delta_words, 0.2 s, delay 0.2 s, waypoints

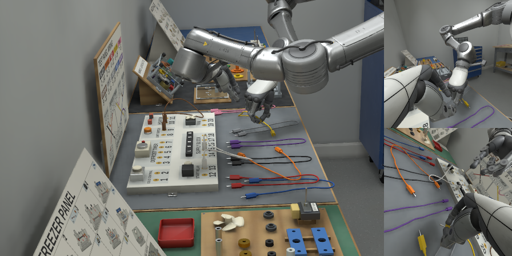R 176 682 1901, -8 99 10, -78 0 -63, 0, tips 18 40 122, 19 61 123, 7 49 67, -11 46 60. L 102 557 1799, 55 82 19, -9 28 -96, 10, tips 15 -32 134, 17 -69 135, 7 -47 81, -11 -43 72. Base. Camera 734, -2 34 94, 100 5 0

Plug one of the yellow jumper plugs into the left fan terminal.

R up 9 away 1 tipaway 5 ccw 11 tipleft 4 open 1t501511495i502489495r500500500 L near 1t500500500i499500500m500500500r500500500 B500500500
